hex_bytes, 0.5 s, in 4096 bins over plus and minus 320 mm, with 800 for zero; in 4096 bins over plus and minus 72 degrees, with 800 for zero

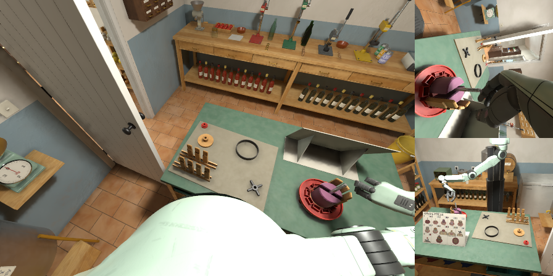R 634 641 221, 24 74 63, -92 -3 38, 18, tips 20 37 149, 31 75 150, 8 75 150, -13 48 79. Base. Camera 895, 0 80 60, 100 0 0

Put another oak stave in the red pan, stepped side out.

7D48D879989C7E68B4CE28007F680080080A803800809800800800800800800800
